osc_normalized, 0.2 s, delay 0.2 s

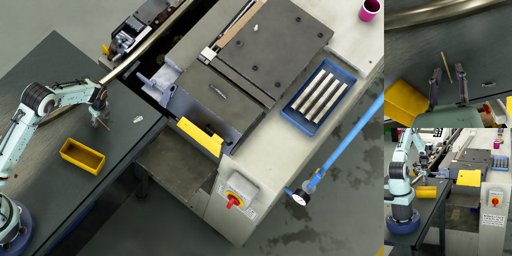R 430 21 171, 0 0 -100, 99 -12 0, 31. Camera -87 -580 1992, 34 19 -92, 63 -77 8

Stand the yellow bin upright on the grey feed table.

[0.000, 0.000, 0.000, 0.000, 0.000, 0.000, 0.97]
